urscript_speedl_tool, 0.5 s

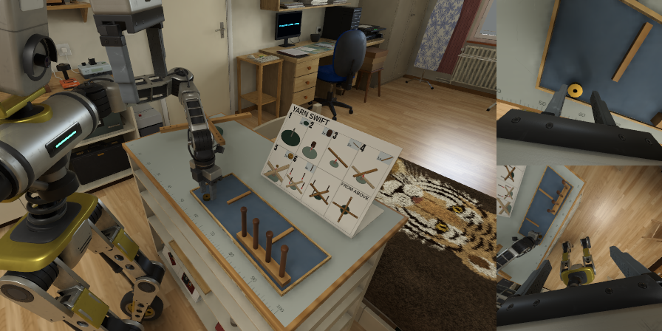R -155 131 419, 0 100 0, -8 0 -100, 110. L -140 621 735, 0 100 1, 72 0 -70, 44. Base. Camera 661, 0 57 82, 100 0 0

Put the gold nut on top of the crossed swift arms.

speedl(in_tool([0.000, 0.000, 0.000, 0.00, 0.00, 0.00]), a=5) # right
rq_move(0) # right
speedl(in_tool([-0.005, -0.011, 0.014, 0.00, -0.02, 0.02]), a=5) # left
rq_move(152) # left
set_base([0.000, 0.000, 0.000])
